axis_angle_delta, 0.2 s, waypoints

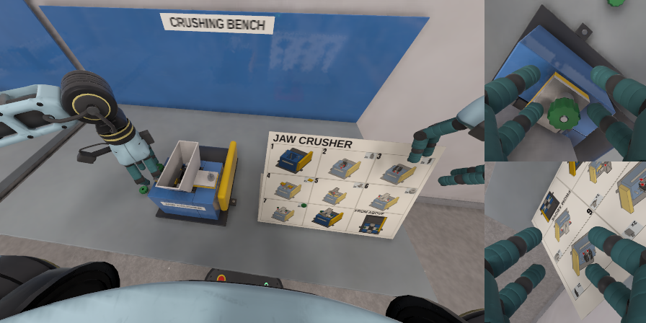R 331 -332 314, 0 -1 -100, 87 49 0, 36, tips 19 -26 131, 19 26 131, -19 26 131, -19 -26 131. L 353 281 180, 1 0 -100, 80 59 1, 40, tips 19 28 131, 19 -28 131, -19 -28 131, -19 28 131. Camera 126 6 550, 60 5 -79, 9 -100 0

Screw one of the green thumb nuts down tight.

right position: 0.0 0.0 0.0; gripper: 3.7; thumb: 0.0 0.0 0.1; index: 0.0 0.0 0.0; middle: 0.0 0.0 0.0; ring: 0.0 0.1 0.0
left position: -0.1 -0.1 0.0; rotation: 0.00 0.05 1.00 2.2; gripper: 3.9; index: 0.0 0.0 0.0; middle: 0.0 0.0 0.0; ring: 0.0 0.0 0.0
